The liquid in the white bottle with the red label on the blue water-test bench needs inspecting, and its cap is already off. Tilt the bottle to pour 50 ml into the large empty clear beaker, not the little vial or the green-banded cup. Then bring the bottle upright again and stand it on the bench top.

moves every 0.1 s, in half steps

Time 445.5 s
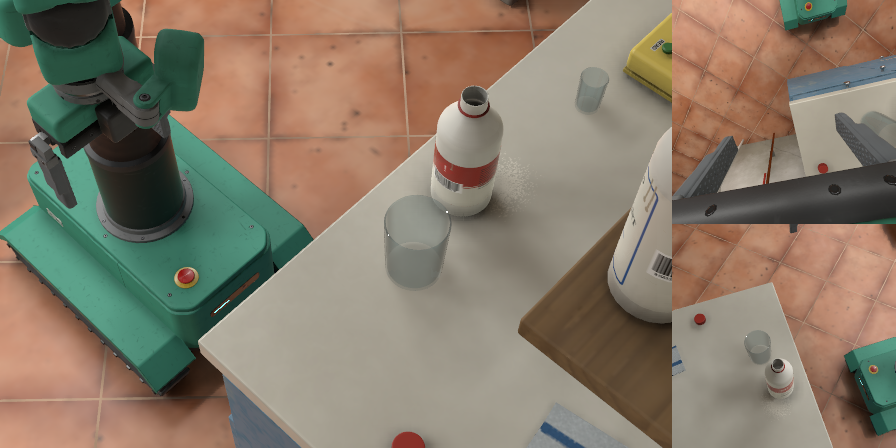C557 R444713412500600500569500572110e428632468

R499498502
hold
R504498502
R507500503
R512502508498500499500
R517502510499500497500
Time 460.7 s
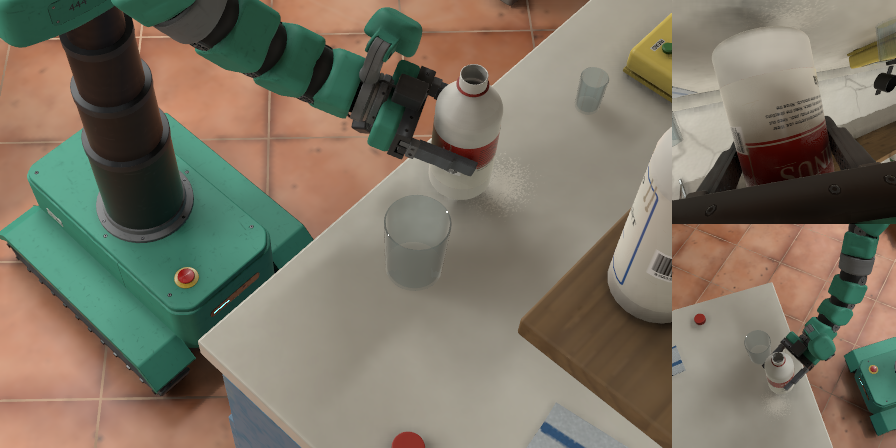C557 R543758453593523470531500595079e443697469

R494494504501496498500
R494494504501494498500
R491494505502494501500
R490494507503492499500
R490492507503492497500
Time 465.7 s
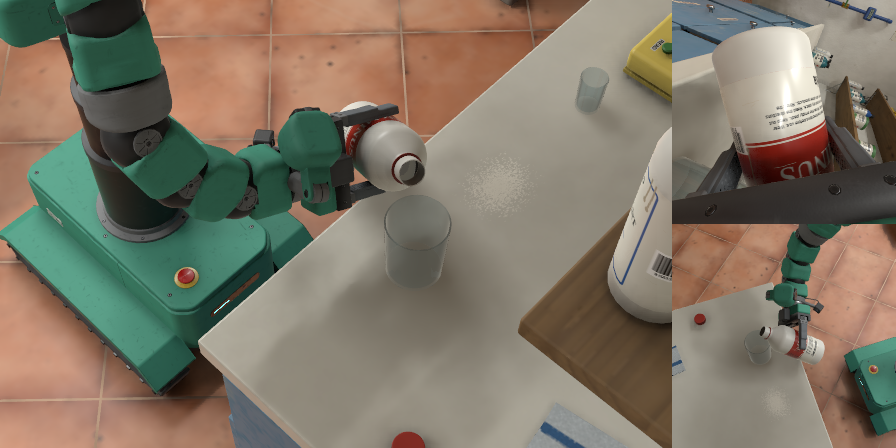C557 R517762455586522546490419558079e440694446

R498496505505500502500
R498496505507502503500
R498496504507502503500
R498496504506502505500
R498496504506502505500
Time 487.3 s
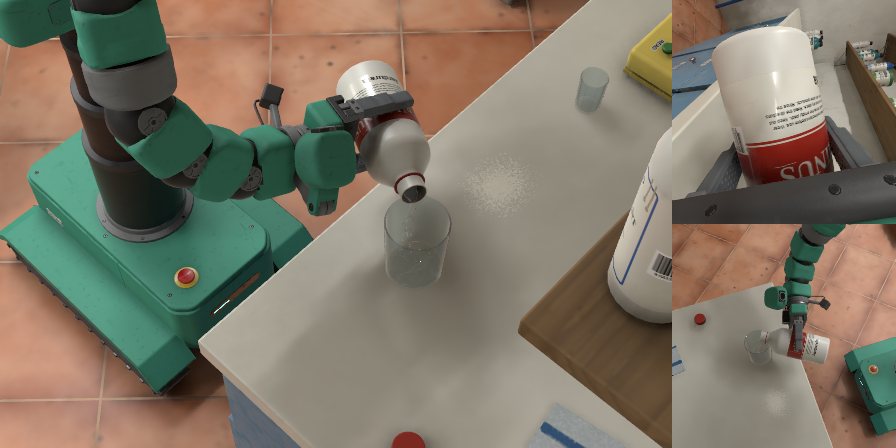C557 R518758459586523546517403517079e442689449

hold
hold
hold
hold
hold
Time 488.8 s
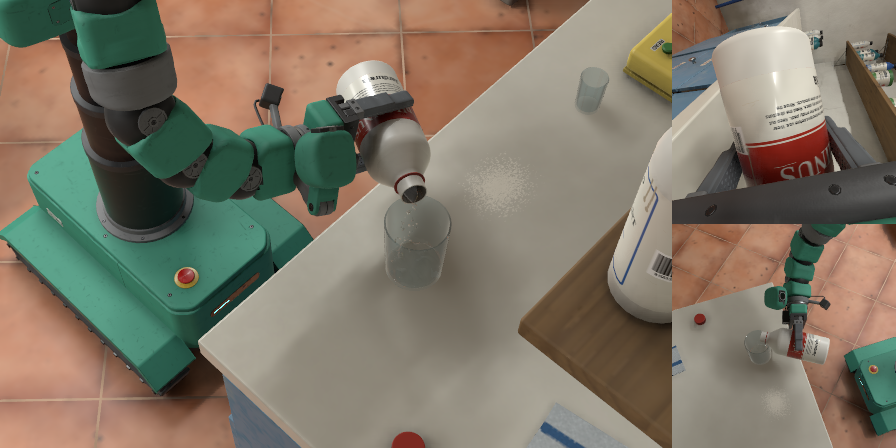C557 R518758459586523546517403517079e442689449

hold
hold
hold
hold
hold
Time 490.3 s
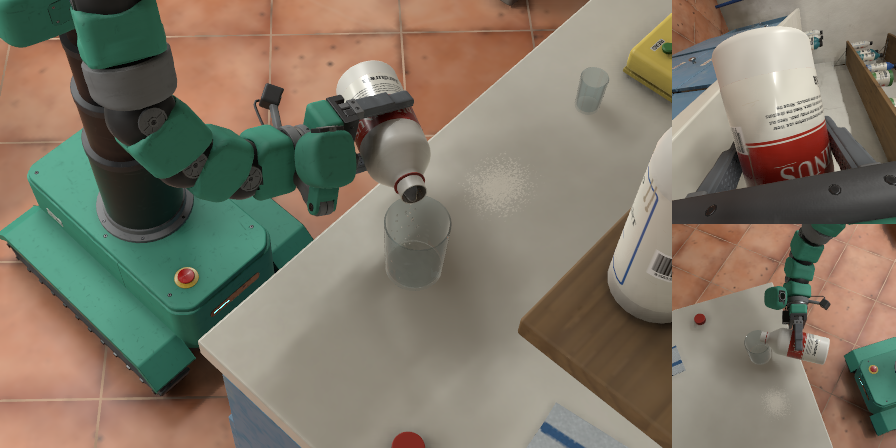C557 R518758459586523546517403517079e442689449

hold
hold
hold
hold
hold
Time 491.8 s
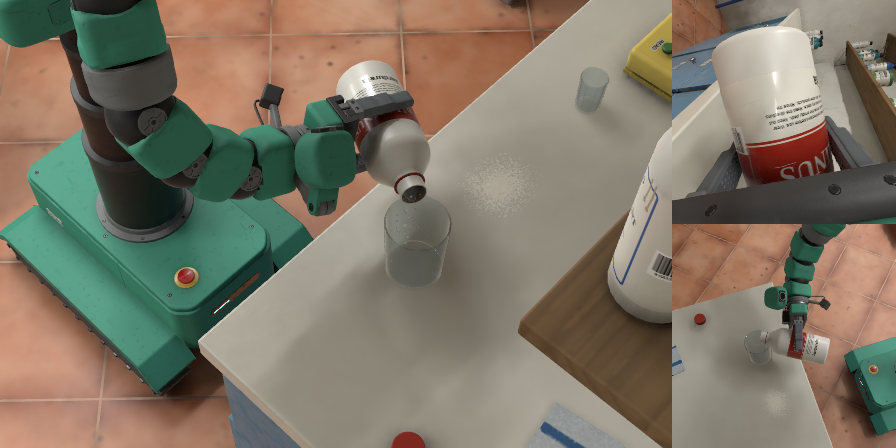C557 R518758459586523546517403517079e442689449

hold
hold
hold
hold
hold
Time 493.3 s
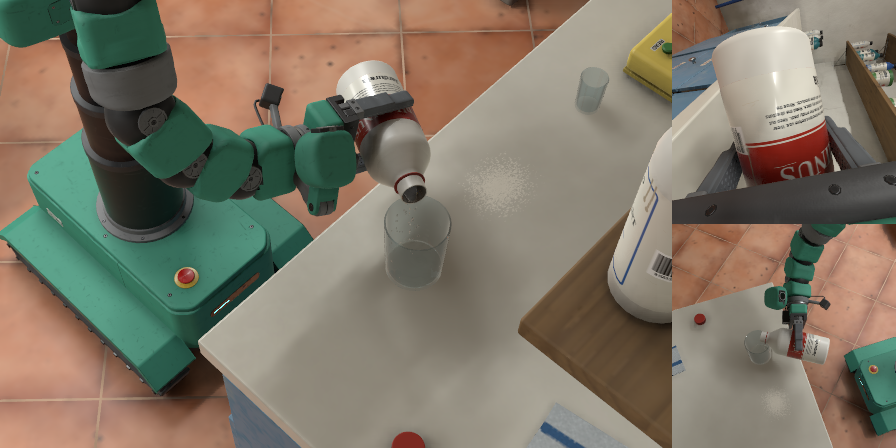C557 R518758459586523546517403517079e442689449

hold
hold
hold
hold
hold
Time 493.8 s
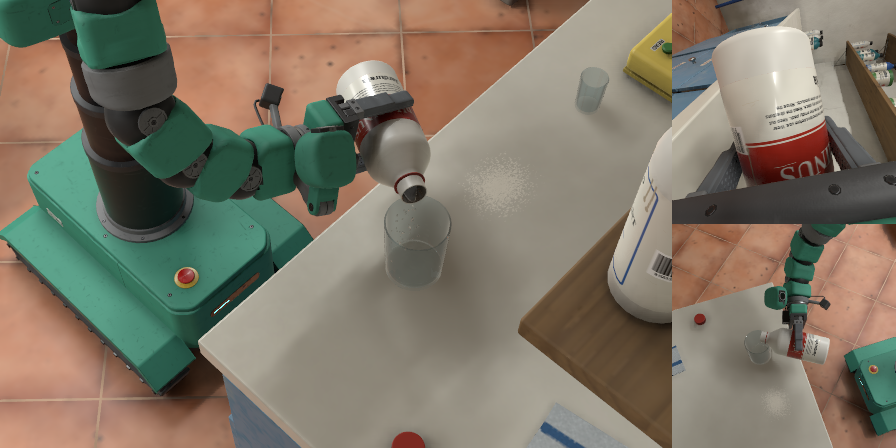C557 R518758459586523546517403517079e442689449

hold
hold
hold
hold
hold
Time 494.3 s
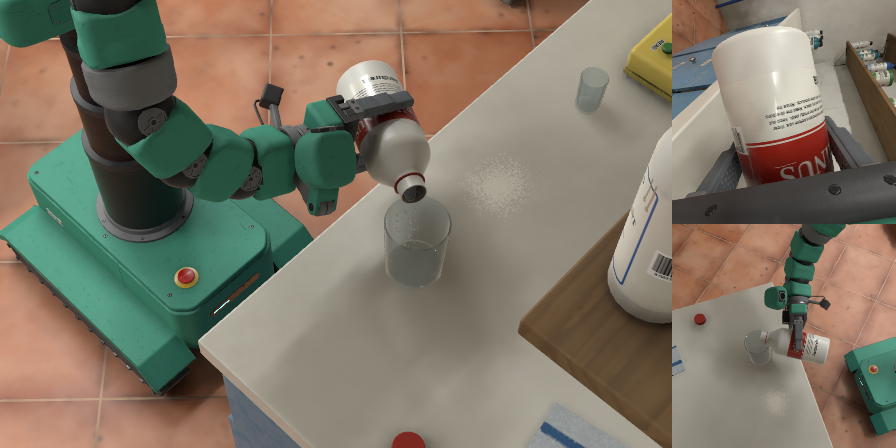C557 R518758459586523546517403517079e442689449

hold
hold
hold
hold
hold
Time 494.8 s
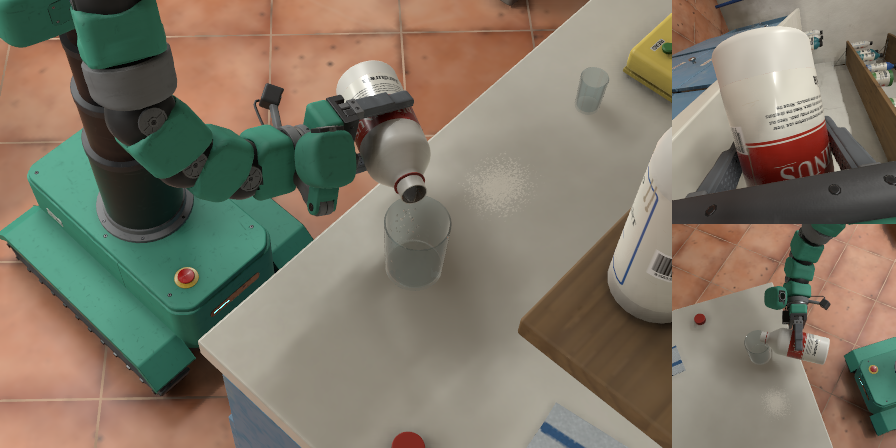C557 R518758459586523546517403517079e442689449

hold
hold
hold
hold
hold
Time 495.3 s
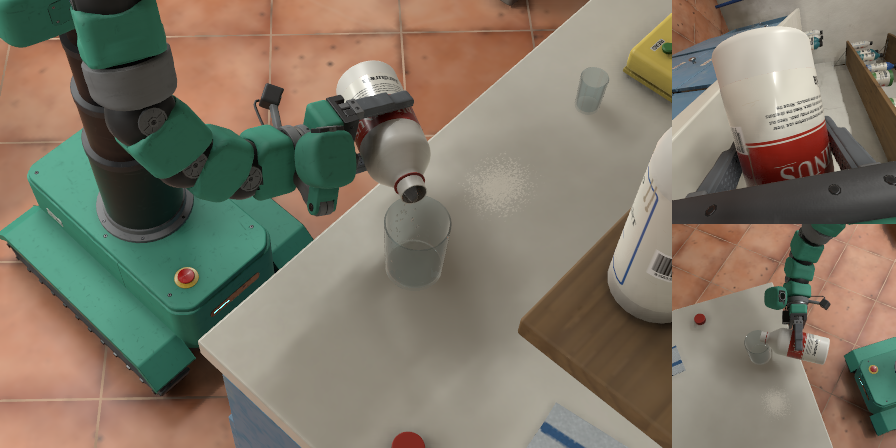C557 R518758459586523546517403517079e442689449

hold
hold
hold
hold
hold
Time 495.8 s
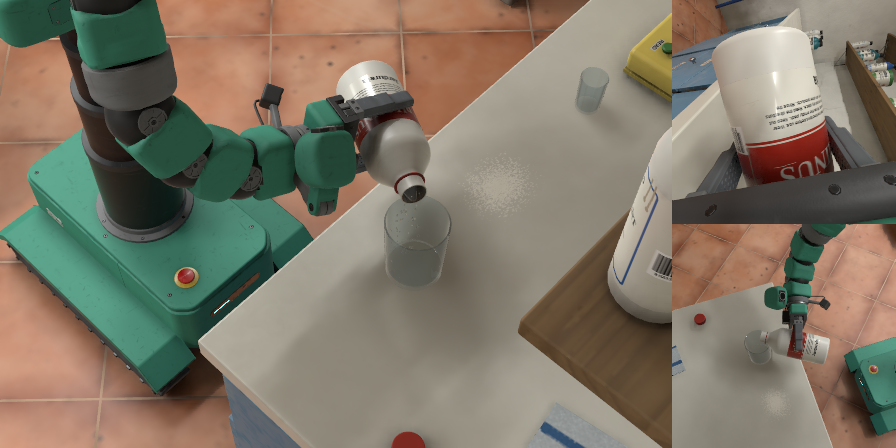C557 R518758459586523546517403517079e442689449

hold
hold
hold
hold
hold
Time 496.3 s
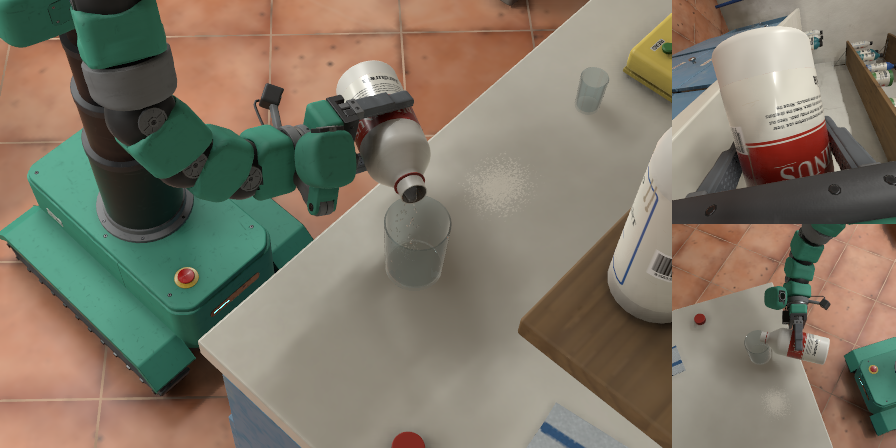C557 R518758459586523546517403517079e442689449

hold
hold
hold
hold
hold
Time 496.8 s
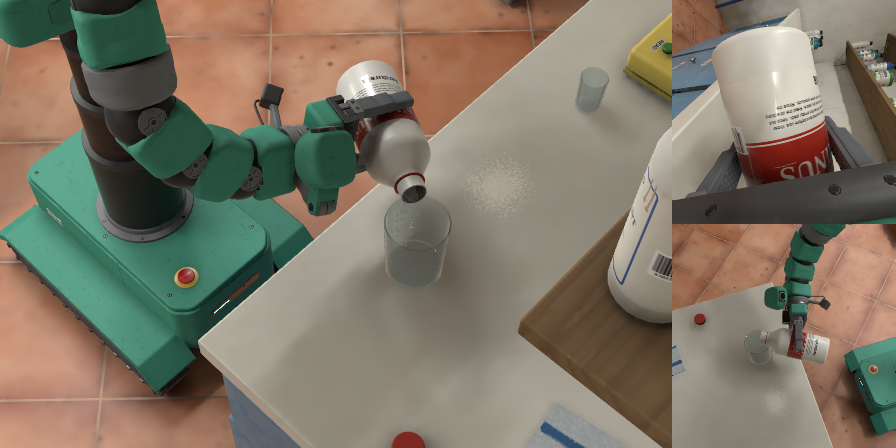C557 R518758459586523546517403517079e442689449

hold
hold
hold
hold
hold
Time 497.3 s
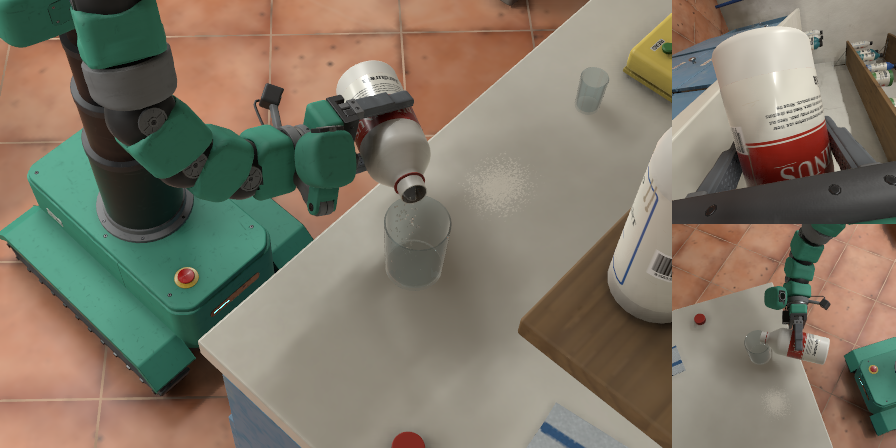C557 R518758459586523546517403517079e442689449

hold
hold
hold
hold
hold
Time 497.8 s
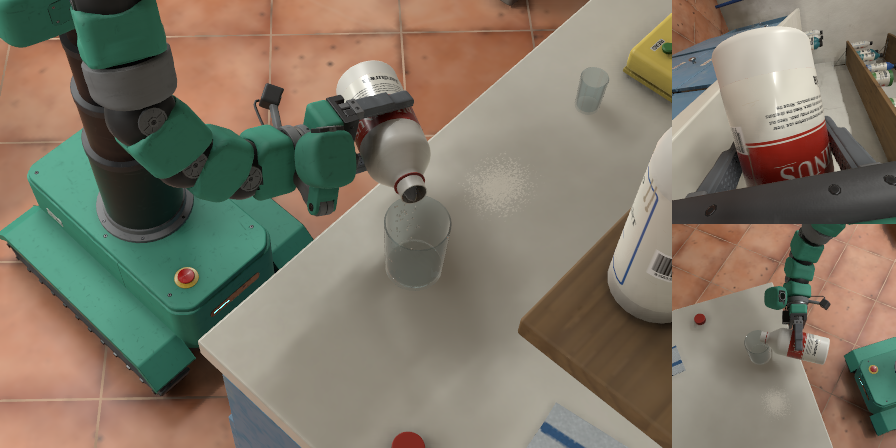C557 R518758459586523546517403517079e442689449

hold
R499494502502500501500
hold
hold
hold
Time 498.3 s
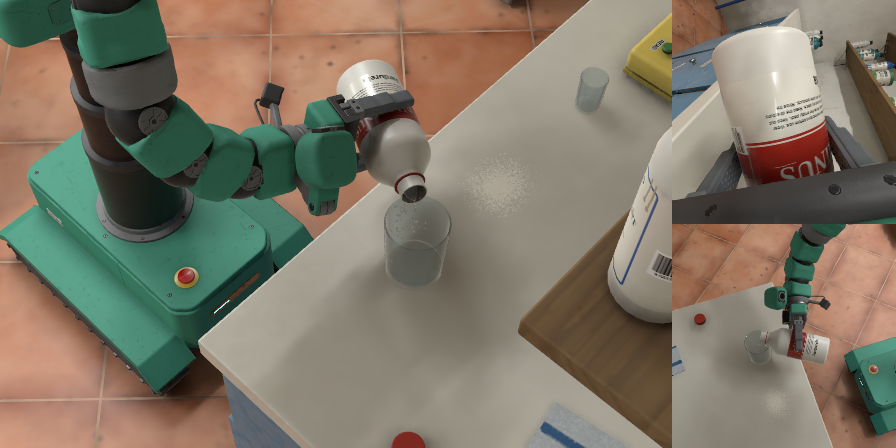C557 R519758459586523546517403516079e442689449

hold
hold
hold
hold
hold
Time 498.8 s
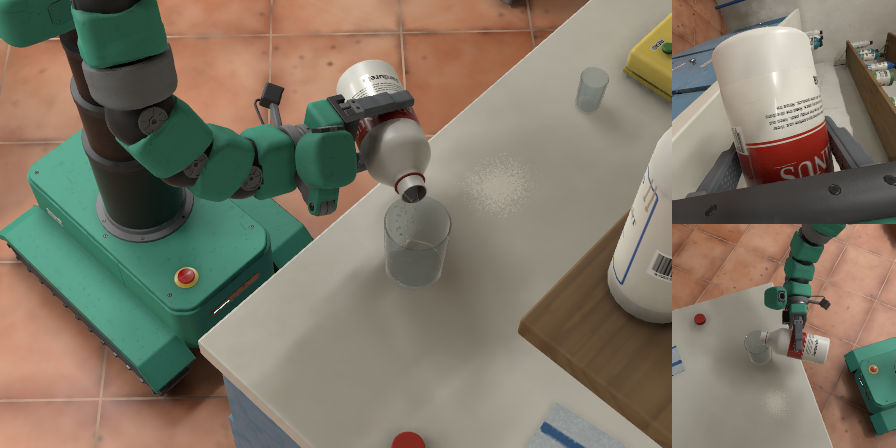C557 R519758459586523546517403516079e442689449

hold
hold
hold
hold
hold
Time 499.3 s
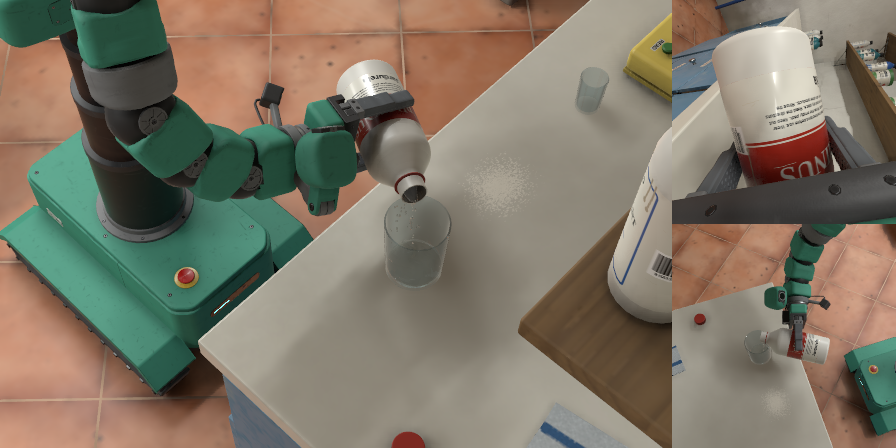C557 R519758459586523546517403516079e442689449

hold
hold
hold
hold
hold
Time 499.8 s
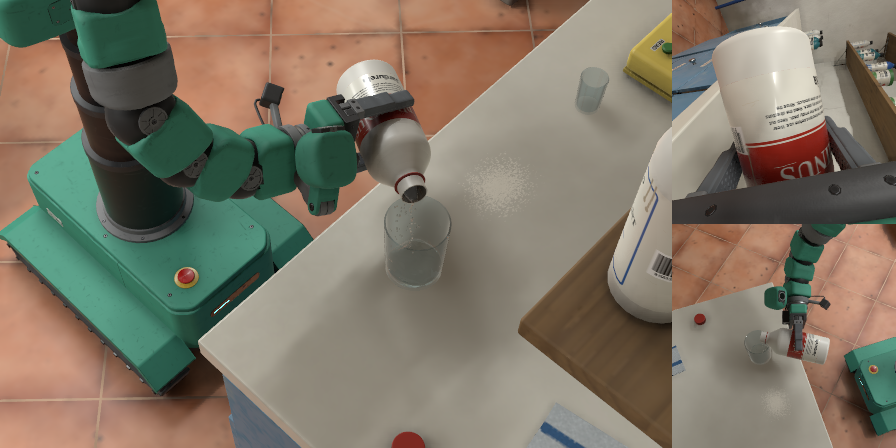C557 R519758459586523546517403516079e442689449

hold
hold
hold
hold
hold
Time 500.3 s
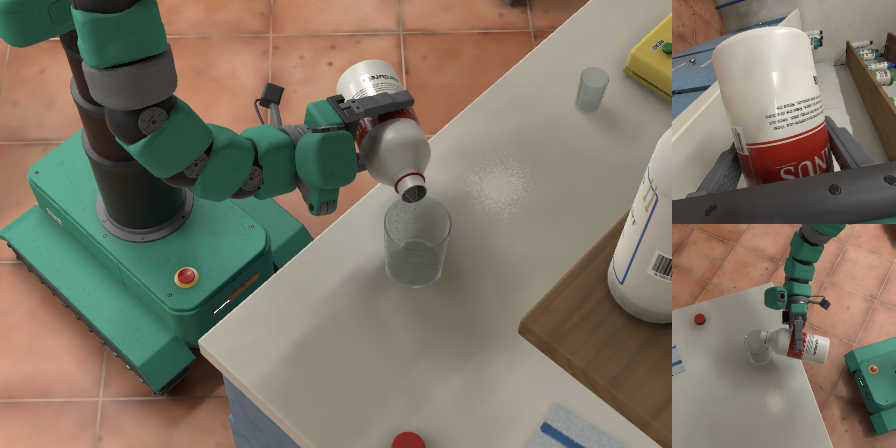C557 R519758459586523546517403516079e442689449

hold
hold
hold
hold
hold
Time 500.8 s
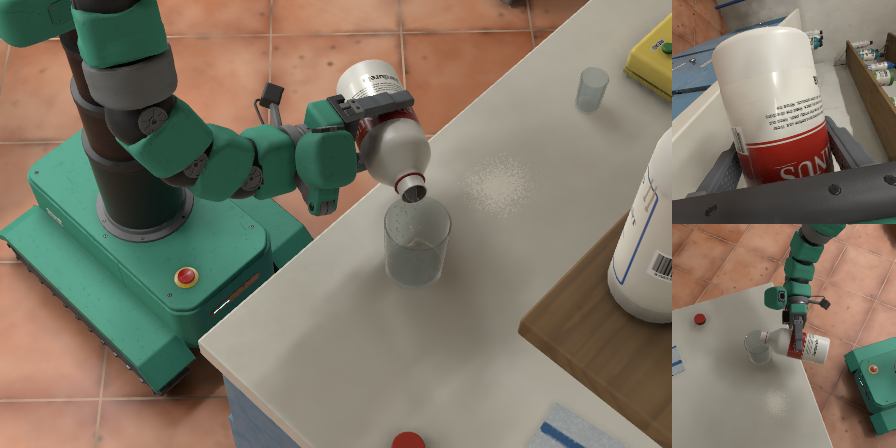C557 R519758459586523546517403516079e442689449

hold
hold
hold
hold
hold
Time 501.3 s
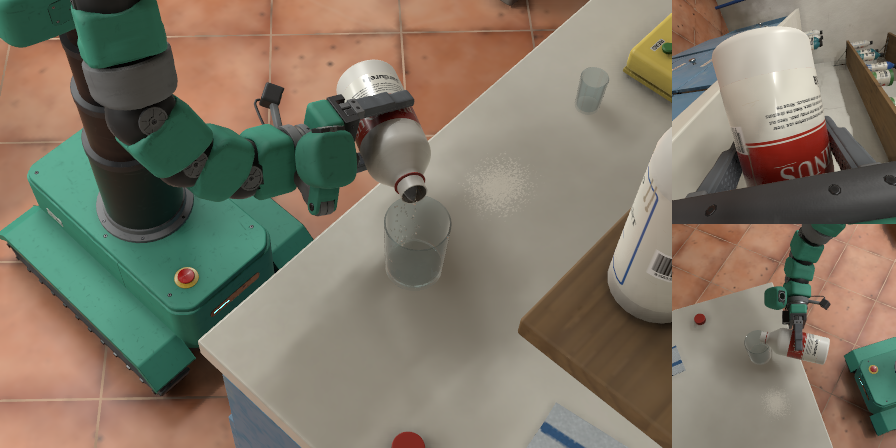C557 R519758459586523546517403516079e442689449

hold
hold
hold
hold
hold
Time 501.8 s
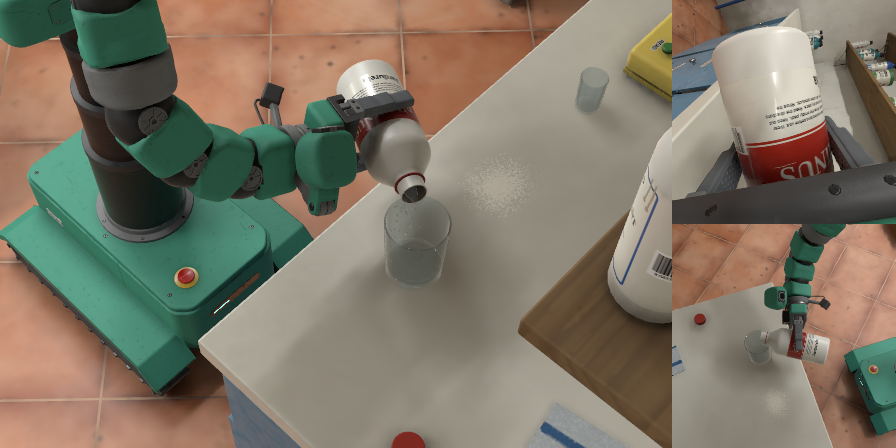C557 R519758459586523546517403516079e442689449

hold
hold
hold
hold
hold
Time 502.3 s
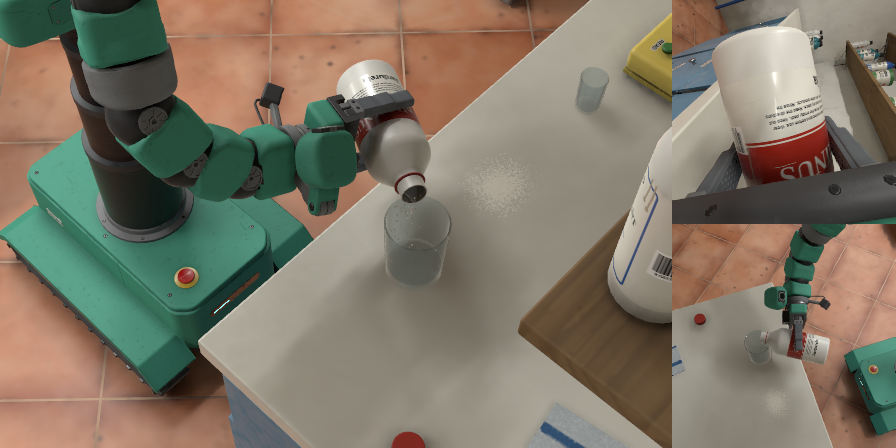C557 R519758459586523546517403516079e442689449

hold
hold
hold
hold
R499494502502500501500
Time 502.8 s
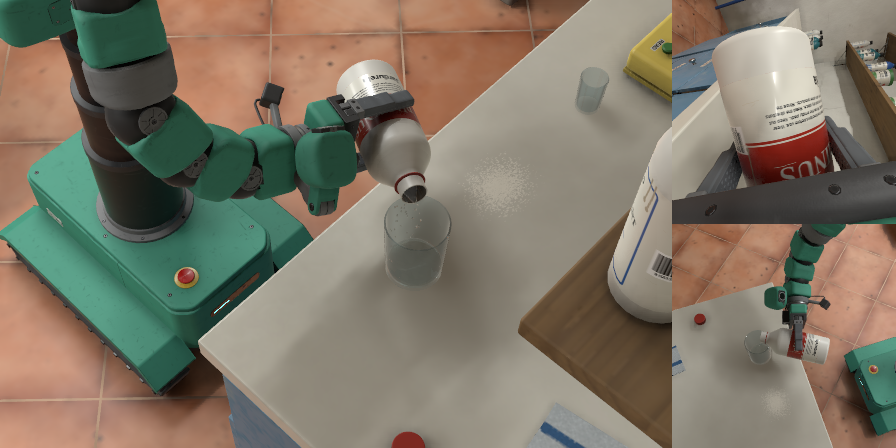C557 R519758459586523546517403516079e442689449

hold
hold
hold
hold
hold
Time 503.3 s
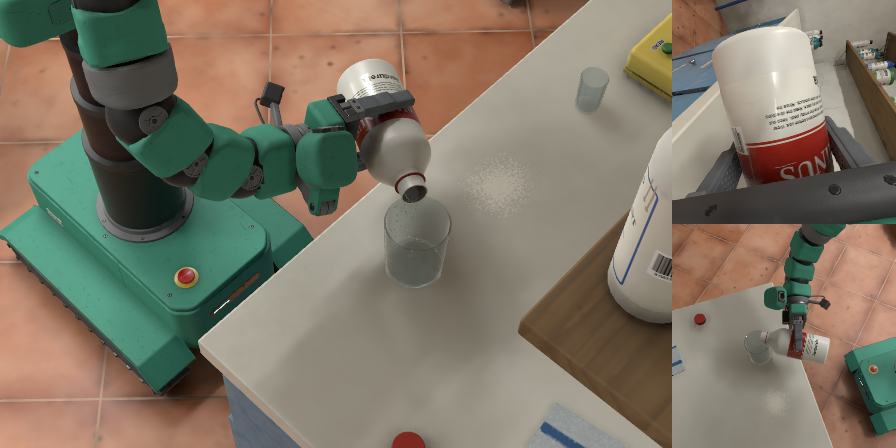C557 R519758459586523546518403516079e442689449

hold
hold
hold
hold
hold
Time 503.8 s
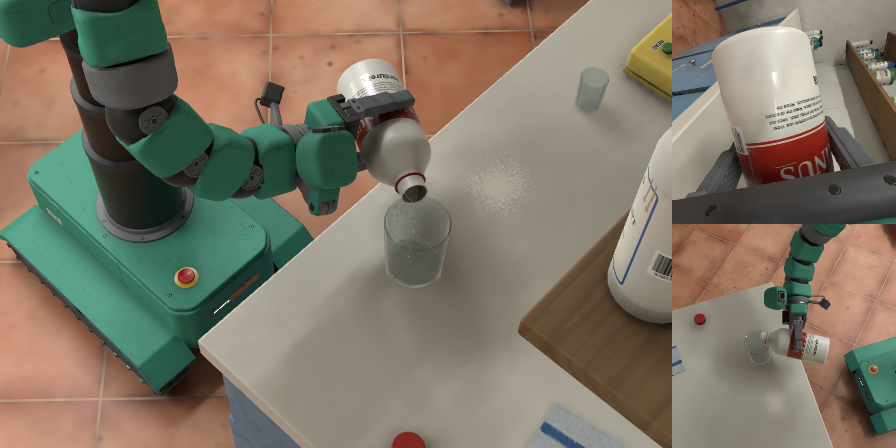C557 R519758459586523546518403516079e442689449

hold
hold
hold
hold
hold
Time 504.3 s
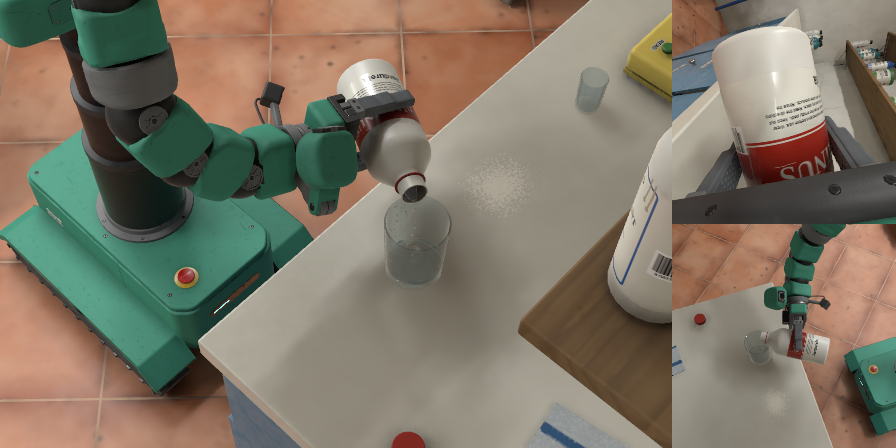C557 R519758459586523546518403516079e442689449

hold
hold
hold
hold
hold
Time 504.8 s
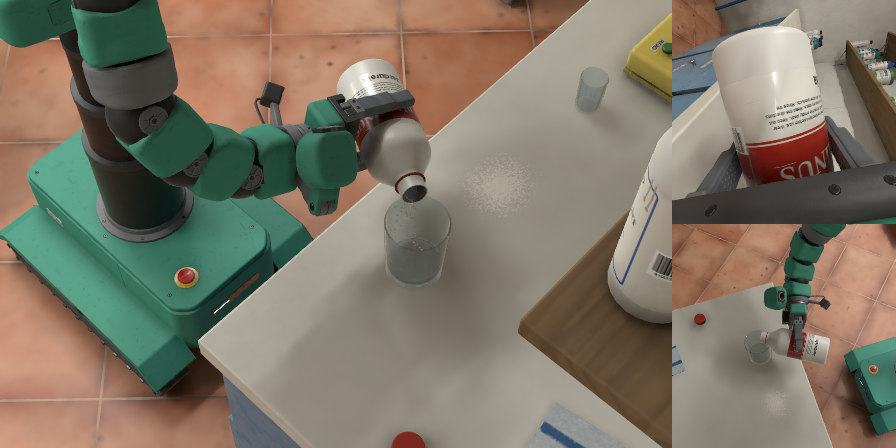C557 R519758459586523546518403516079e442689449

hold
hold
hold
hold
hold
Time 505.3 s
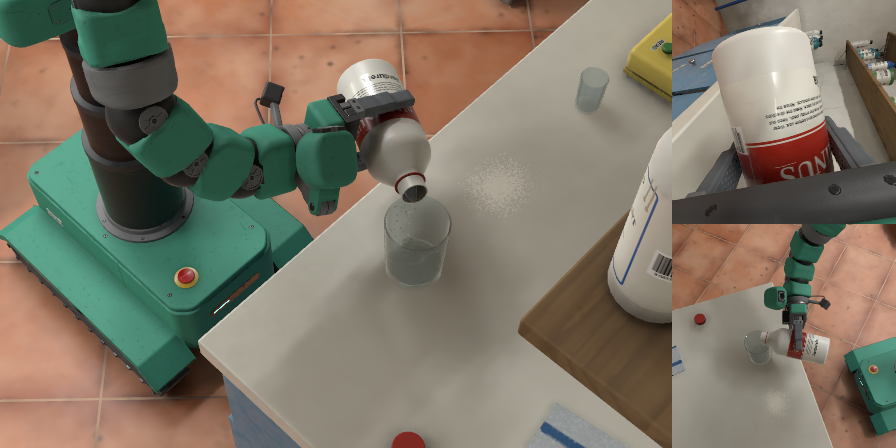C557 R519758459586523546518403516079e442689449

hold
hold
hold
hold
hold
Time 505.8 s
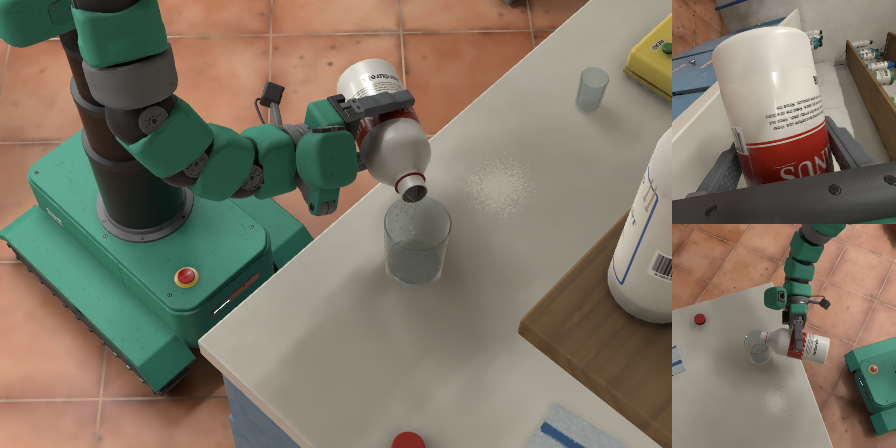C557 R519758459586523546518403516079e442689449

hold
hold
hold
hold
hold
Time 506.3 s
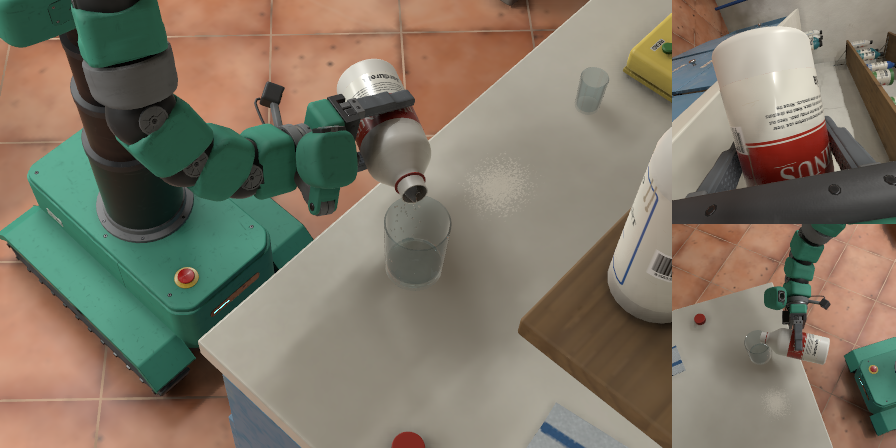C557 R519758459586523546518403516079e442689449

hold
hold
hold
hold
hold
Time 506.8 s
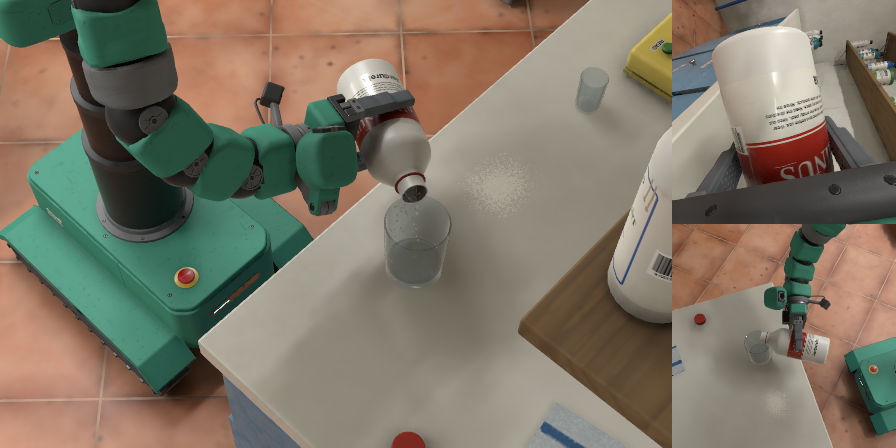C557 R519758459586523546518403516079e442689449

hold
hold
hold
hold
hold
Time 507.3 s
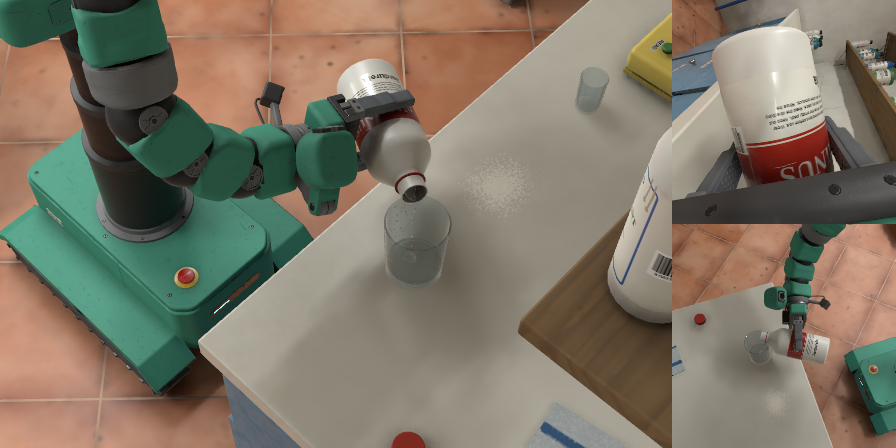C557 R519758459586523546518403516079e442689449

hold
hold
hold
hold
hold
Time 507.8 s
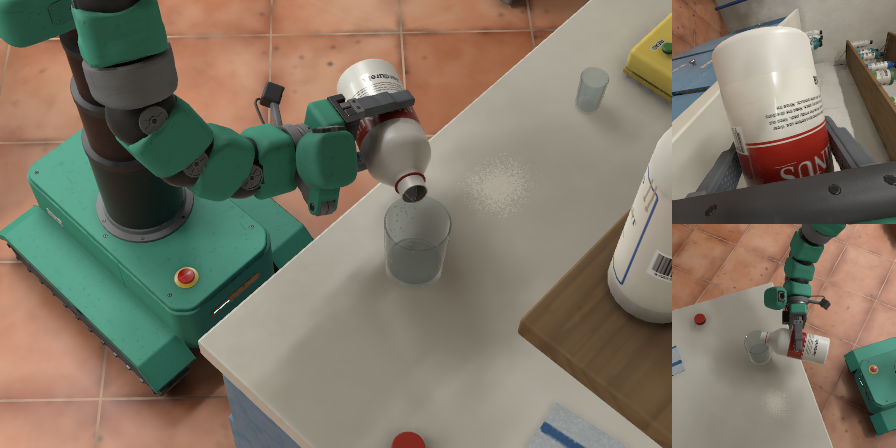C557 R519758459586523546518403516079e442689449

hold
hold
hold
hold
hold
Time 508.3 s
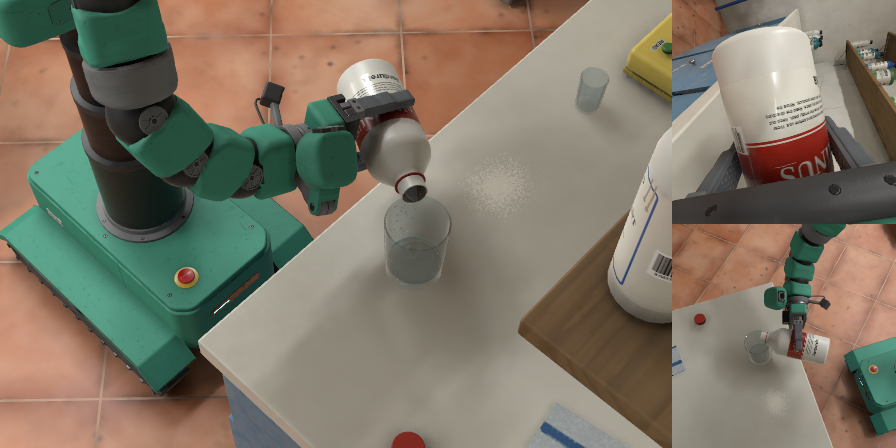C557 R519758459586523546518403516079e442689449

hold
hold
hold
hold
hold
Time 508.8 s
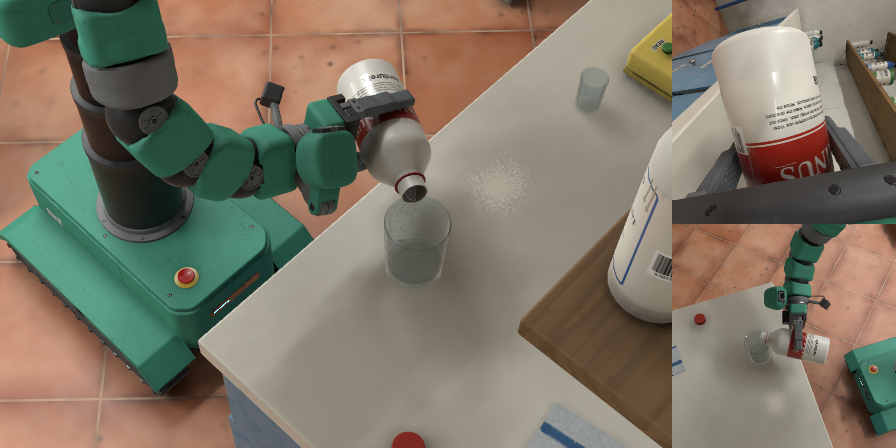C557 R519758459586523546518403516079e442689449

hold
hold
hold
hold
hold
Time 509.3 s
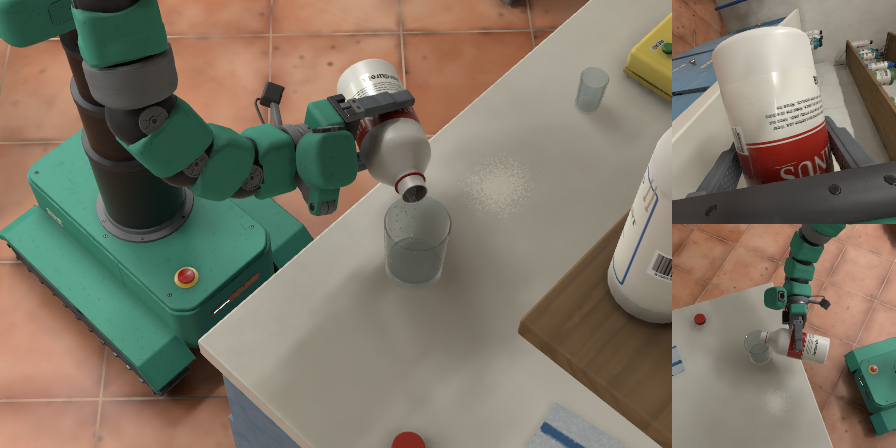C557 R519758459586523546518403516079e442689449

hold
hold
hold
hold
hold
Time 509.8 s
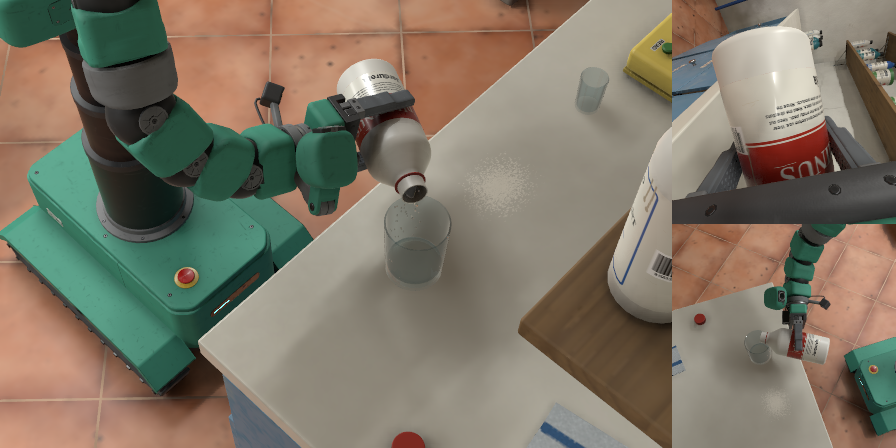C557 R519758459586523546518403516079e442689449

hold
hold
hold
hold
hold
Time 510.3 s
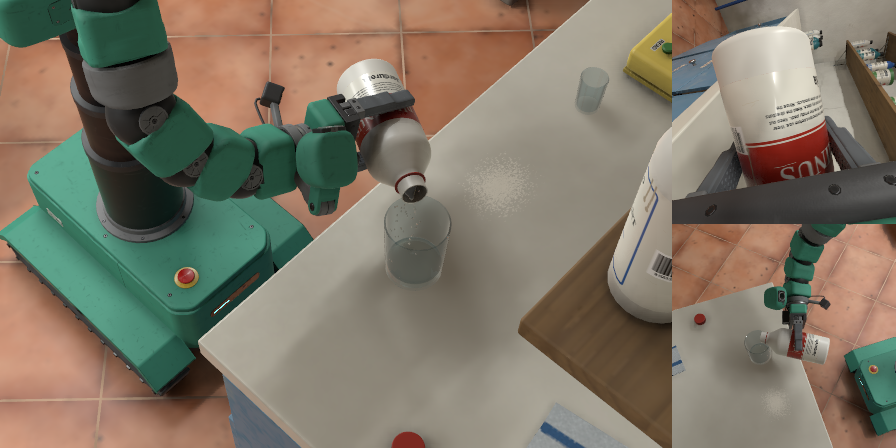C557 R519758459586523546518403516079e442689449

hold
hold
hold
hold
hold
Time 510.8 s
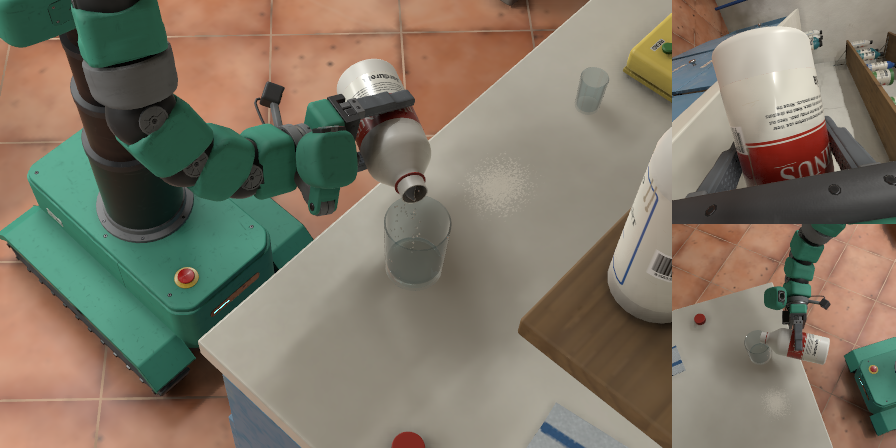C557 R519758459586523546518403516079e442689449

hold
hold
hold
hold
hold
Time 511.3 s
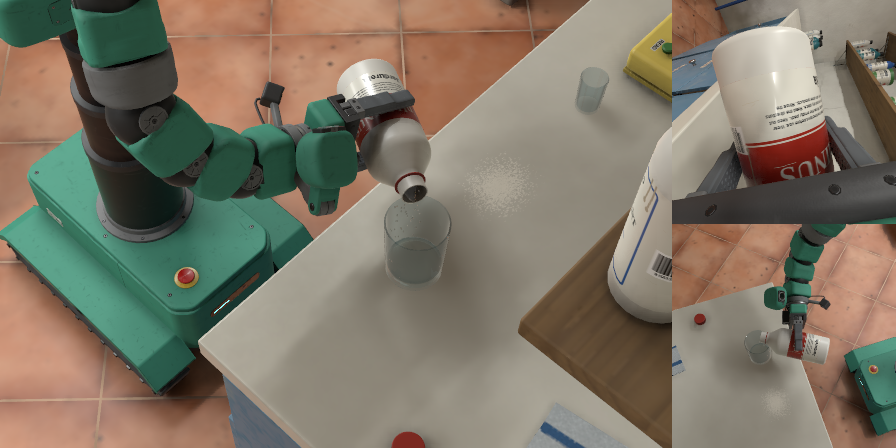C557 R519758459586523546518403516079e442689449

hold
hold
hold
hold
R498494499
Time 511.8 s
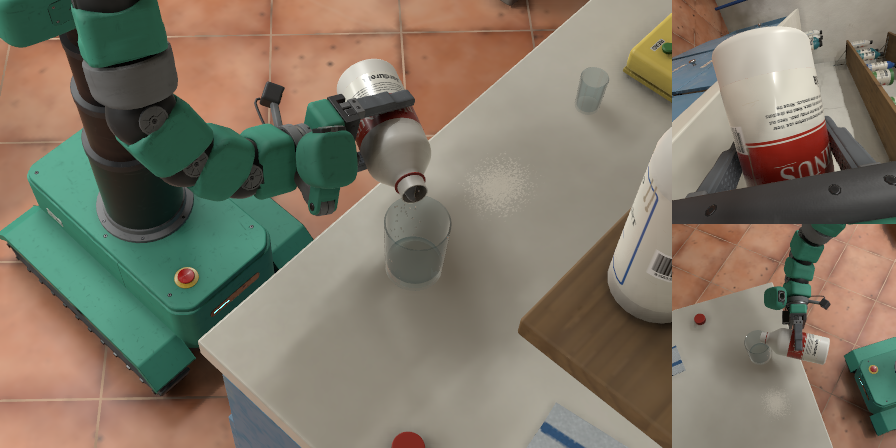C557 R519758459586523546518403516079e442689449

R498494499502500501500
hold
hold
hold
hold
